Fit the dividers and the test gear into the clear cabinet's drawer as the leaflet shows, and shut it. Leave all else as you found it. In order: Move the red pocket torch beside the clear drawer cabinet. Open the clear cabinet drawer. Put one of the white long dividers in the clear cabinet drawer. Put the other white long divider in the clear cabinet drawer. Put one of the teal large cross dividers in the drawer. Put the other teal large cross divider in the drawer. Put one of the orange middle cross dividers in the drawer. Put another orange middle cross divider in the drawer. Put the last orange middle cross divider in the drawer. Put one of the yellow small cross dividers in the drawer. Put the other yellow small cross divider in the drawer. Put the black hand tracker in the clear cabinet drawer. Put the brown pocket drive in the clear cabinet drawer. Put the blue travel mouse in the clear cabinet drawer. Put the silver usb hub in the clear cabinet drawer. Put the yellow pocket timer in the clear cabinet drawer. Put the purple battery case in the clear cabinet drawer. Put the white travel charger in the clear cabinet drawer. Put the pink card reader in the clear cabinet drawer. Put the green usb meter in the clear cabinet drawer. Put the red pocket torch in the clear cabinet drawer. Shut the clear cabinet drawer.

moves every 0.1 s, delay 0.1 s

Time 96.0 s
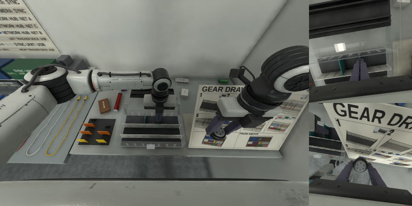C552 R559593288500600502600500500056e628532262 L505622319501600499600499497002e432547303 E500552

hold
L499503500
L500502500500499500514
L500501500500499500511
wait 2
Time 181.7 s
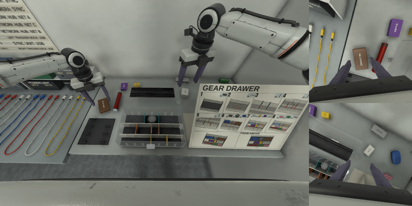C552 R545588352499600509595498530078e597529293 L421617345501600500591499542076e384536281 E500552

R543500501500493500500e524499484
R543500501500493500500
R543500501500493499500
R543501501500492499500
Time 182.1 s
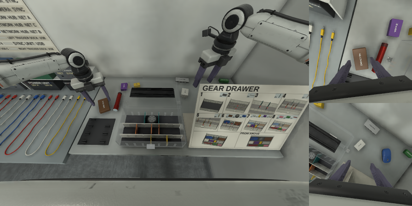C552 R564589352499600509591498541078e608529286 L421617345501600500591499542076e384536281 E500552

R543500501500492499500
R543499501500493499500e514497486
R540499501500494499500
R525499500500496499500
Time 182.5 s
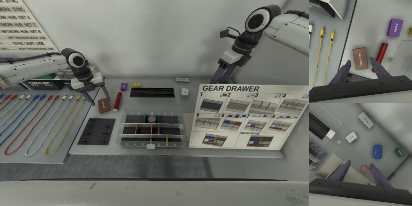C552 R583589352499600509586497551078e615530280 L421617345501600500591499542076e384536281 E500552

hold
hold
hold
hold
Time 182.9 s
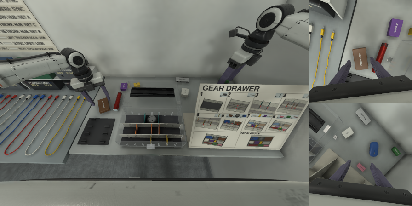C552 R589588352499600509584496554078e617529278 L421617345501600500591499542076e384536281 E500552

hold
L495511514500500500494
L491521525
L493519518
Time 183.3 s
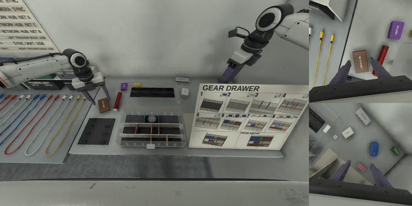C552 R589588352499600509584496554078e617529278 L420620349501600500591499542076e386537283 E500552

L497510507500500500504
L498506502
L499506501
L499504501e501498501
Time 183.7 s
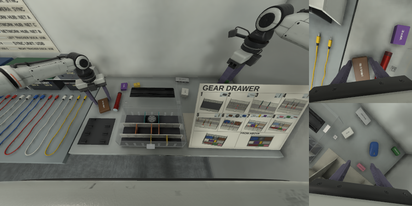C552 R589588352499600509584496554078e617529278 L419625353502600499591499542070e389540285 E500552

hold
hold
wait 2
L500500500500500500476
hold
